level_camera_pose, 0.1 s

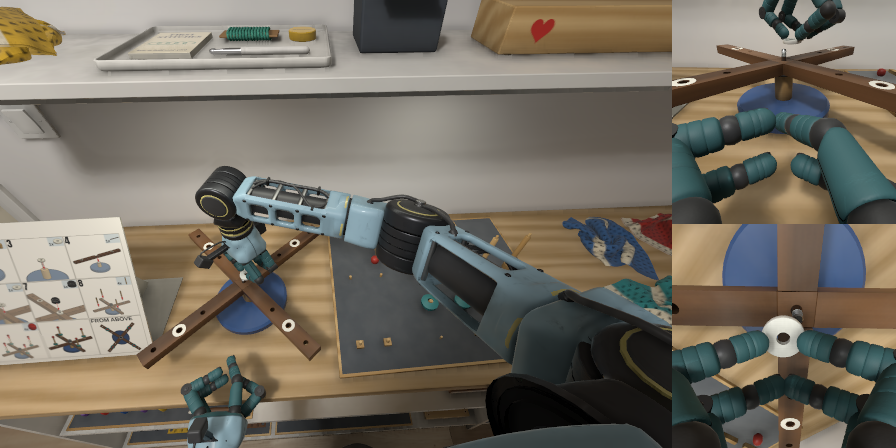R -180 512 352, 1 100 -1, -75 1 66, 16, tips 18 -17 108, 19 16 108, -19 6 109, -19 -6 109. L -192 546 170, -7 4 100, 100 0 7, 0, tips 1 0 132, 19 -13 105, -19 -13 106, -19 13 105. Base. Head -24 46. Camera 624, 0 72 70, 100 0 0
R455628338501600499425501566016t500500500i500500500m500500500r500500500 L452636293493504600600500507000t500500500i500500500m500500500r500500500 B500500500 E500500

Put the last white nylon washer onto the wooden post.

R451629338500600500425500566002t500502499i500498499m500498497r500502497 Lt500499500
